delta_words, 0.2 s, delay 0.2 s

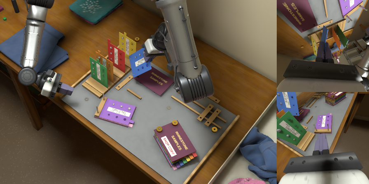R -277 1235 892, 92 37 -14, -15 0 -99, 0. L 40 1162 1010, -44 89 11, -84 -36 -40, 1. Base. Camera 2185, 0 81 58, 100 0 0

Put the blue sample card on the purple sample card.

R right 0 tipaway 0 L left 28 down 24 near 94 tipnear 6 cw 8 tipleft 29 close 1 B500500500
